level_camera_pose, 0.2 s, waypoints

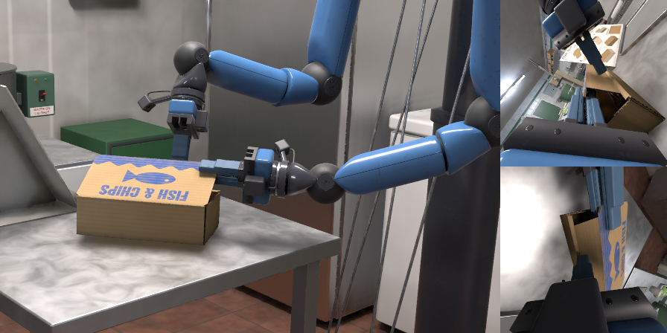R -124 402 1561, -7 87 -49, -11 -50 -86, 0. L -67 391 1502, -99 -4 13, 0 96 29, 8. Base. Camera 512, 1 25 97, 100 -4 0
R469601640493587451489450414000 L483598625401496513500596529008 B500500500

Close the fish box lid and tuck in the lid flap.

R466598641494590457488457411000 L484605626401500513503598520018
